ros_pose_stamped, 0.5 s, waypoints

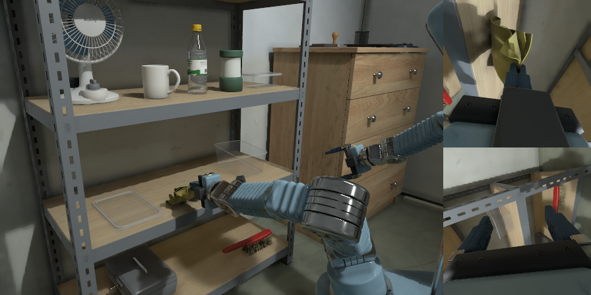R 475 139 525, 63 62 -47, -34 -33 -88, 94. L 232 625 528, 77 60 -21, 17 13 98, 4. Camera -692 465 942, 95 8 -29, 8 -100 0
right_pose: {position: {x: 0.4752, y: 0.1388, z: 0.5250}, orientation: {x: -0.793, y: 0.330, z: -0.197, w: 0.473}}
right_gripper: {position: 0.0940}
left_pose: {position: {x: 0.2322, y: 0.6254, z: 0.5284}, orientation: {x: 0.344, y: 0.698, z: 0.564, w: 0.277}}
left_gripper: {position: 0.0042}

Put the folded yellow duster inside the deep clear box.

right_pose: {position: {x: 0.4755, y: 0.1387, z: 0.5247}, orientation: {x: -0.793, y: 0.330, z: -0.197, w: 0.473}}
left_pose: {position: {x: 0.3453, y: 0.5937, z: 0.6418}, orientation: {x: 0.280, y: 0.688, z: 0.621, w: 0.251}}
left_gripper: {position: 0.0000}
